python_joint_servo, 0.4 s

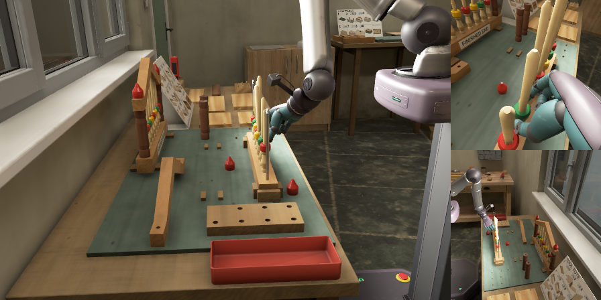R joints 26 56 32 131 57 -68 25, 448 -79 135, 48 3 -88, 8 -100 1, 19, tips 15 23 124, 16 71 126, 6 43 71, -10 41 62, -22 40 55. Torso joints 731. Base. Camera 583 987 510, -2 -94 -35, -100 3 -3
arm.servo_j([0.447, 0.969, 0.553, 2.283, 0.991, -1.180, 0.437])
arm.gripper.move(0.019)
arm.move_thumb(0.015, 0.023, 0.124)
arm.move_index(0.016, 0.071, 0.126)
arm.move_middle(0.006, 0.043, 0.071)
arm.move_ring(-0.010, 0.041, 0.062)
arm.move_little(-0.022, 0.040, 0.055)
torso.move(0.731)
base.move(0.000, 0.000, 0.000)

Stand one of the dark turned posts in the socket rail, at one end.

arm.servo_j([0.516, 0.804, 0.610, 2.424, 1.048, -1.149, 0.410])
arm.move_index(0.015, 0.071, 0.126)
arm.move_middle(0.006, 0.044, 0.074)
arm.move_ring(-0.010, 0.040, 0.066)
arm.move_little(-0.021, 0.039, 0.059)
